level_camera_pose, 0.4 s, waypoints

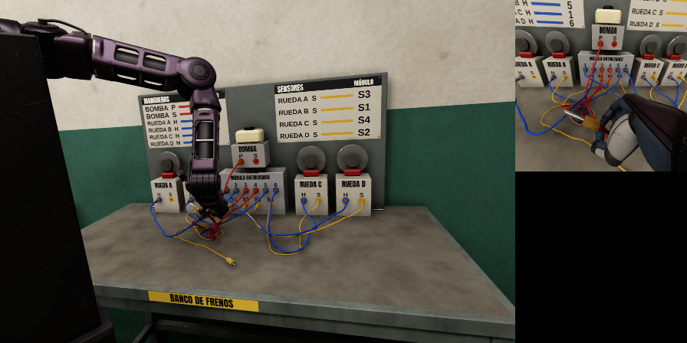R -173 302 785, -51 79 33, 59 4 81, 0, tips 14 30 89, 16 45 91, 5 38 53, -8 36 47, -18 35 43. Base. Camera 423, -2 22 97, 100 7 0
R457575446449579533559504581000t500500500i500500500m500500500r500500500l500500500 B500500500

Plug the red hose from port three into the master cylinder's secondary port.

R462574448455579540571505571000t503513493i503487492r500499500l500499500
